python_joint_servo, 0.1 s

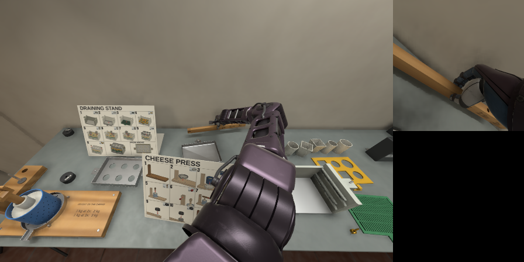R joints 3 83 -41 65 -130 23 -111, 349 -668 78, 4 -6 -100, 61 -79 8, 11, tips 13 26 104, 22 49 106, 8 51 105, -9 35 47, -18 35 43. Torso joints 795. Base. Head -55 45. Camera 97 -72 669, 41 -58 -71, -82 -58 0
arm.servo_j([0.060, 1.453, -0.720, 1.132, -2.264, 0.396, -1.942])
arm.gripper.move(0.011)
arm.move_thumb(0.013, 0.026, 0.104)
arm.move_index(0.022, 0.049, 0.106)
arm.move_middle(0.008, 0.051, 0.105)
arm.move_ring(-0.009, 0.035, 0.047)
arm.move_little(-0.018, 0.035, 0.043)
torso.move(0.795)
base.move(0.000, 0.000, 0.000)
head.move(-0.958, 0.784)

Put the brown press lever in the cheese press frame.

arm.servo_j([-0.009, 1.628, -0.748, 1.310, -2.279, 0.398, -1.755])
arm.gripper.move(0.000)
arm.move_thumb(0.020, 0.063, 0.083)
arm.move_index(0.016, 0.029, 0.096)
arm.move_middle(0.004, 0.033, 0.095)
head.move(-0.957, 0.784)
